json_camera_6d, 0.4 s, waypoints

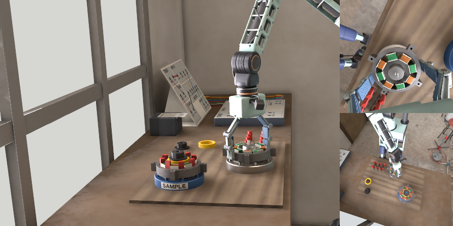R 244 124 1522, 7 98 20, -85 16 -50, 129. Base. Camera 495, -6 -98 -20
{"arm": {"position": [0.244, 0.124, 1.522], "rotation": [0.523, 0.141, -0.840, -0.850, 0.162, -0.502], "gripper": 0.129}, "base": [0.000, 0.000, 0.000]}

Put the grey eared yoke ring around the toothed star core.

{"arm": {"position": [0.244, 0.125, 1.522], "rotation": [0.523, 0.142, -0.840, -0.850, 0.160, -0.502], "gripper": 0.110}, "base": [0.000, 0.000, 0.000]}
